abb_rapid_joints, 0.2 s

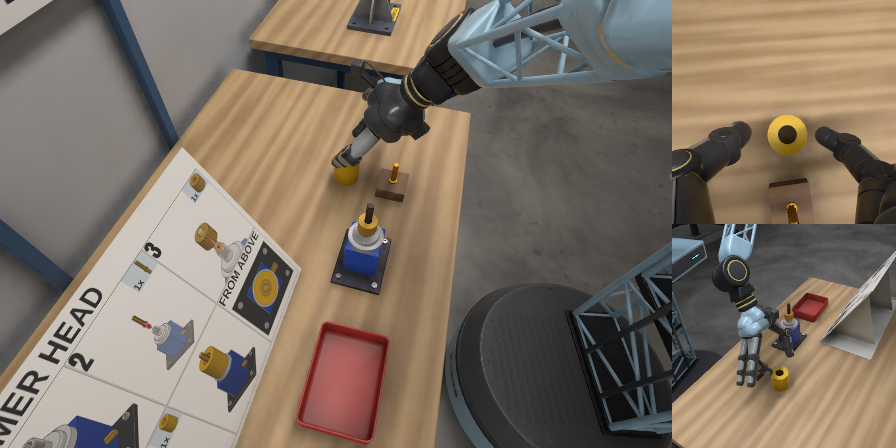R joints -32 59 -65 126 120 45 0, 687 -228 105, 52 -20 -83, -38 -93 -1, 68, tips 0 -47 175, 30 123 159, 0 44 178, -30 123 158. Torso joints 517. Camera 696 323 618, 2 -57 -82, -100 -6 2
MoveAbsJ [-31.8,58.8,-65.1,126.3,119.7,44.8,-0.3], vmax, fine, tool0;
g_MoveTo 67.9;
Set_thumb [0.0,-46.8,175.3];
Set_index [30.3,122.6,158.7];
Set_middle [0.0,44.4,177.9];
Set_ring [-30.3,123.3,158.3];
Set_torso [517.1];

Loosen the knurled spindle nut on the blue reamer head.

MoveAbsJ [-33.5,53.2,-63.6,125.6,109.7,36.9,16.0], vmax, fine, tool0;
g_MoveTo 68.7;
Set_thumb [0.0,-47.2,175.4];
Set_index [30.3,124.3,157.6];
Set_middle [0.0,45.5,177.9];
Set_ring [-30.3,124.4,157.2];
